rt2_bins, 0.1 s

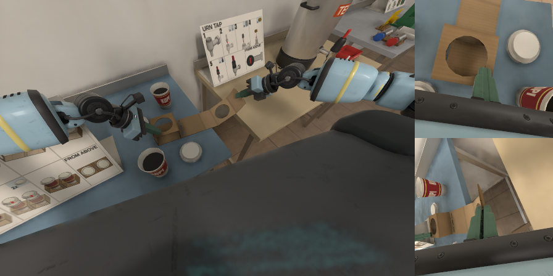R 556 -313 97, 52 51 -69, 4 -82 -57, 2. L 502 63 78, 3 -53 -85, -100 -4 -1, 0. Base. Head -19 59. Camera 154 -22 523, 49 -17 -86, -33 -94 0

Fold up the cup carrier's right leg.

0 128 128 127 124 128 128 255 128 128 128 128 128 128 255 128 128 128 128 128
